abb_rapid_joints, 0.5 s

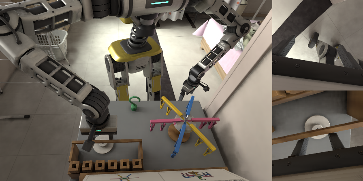R joints 97 69 -125 110 -97 63 65, 377 -335 850, 0 0 -100, -38 -93 0, 51. L joints 48 54 -117 108 -147 48 -82, 219 250 642, 0 0 -100, 26 -97 0, 110. Torso joints 434. Base. Camera 642 -372 1405, -57 34 -74, 43 90 7
T_ROB_R: MoveAbsJ [97.2,68.5,-124.5,109.9,-97.3,62.9,64.6], vmax, fine, tool0;
T_ROB_R: g_MoveTo 50.9;
T_ROB_L: MoveAbsJ [47.9,54.1,-117.1,107.7,-146.7,48.4,-81.5], vmax, fine, tool0;
T_ROB_L: g_MoveTo 110.0;
Set_torso [434.0];
Set_base [0.0,0.0,0.0];

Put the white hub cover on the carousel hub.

T_ROB_R: MoveAbsJ [96.0,67.9,-124.7,109.2,-97.9,61.7,65.0], vmax, fine, tool0;
T_ROB_R: g_MoveTo 46.9;
Set_base [0.0,-0.1,0.0];
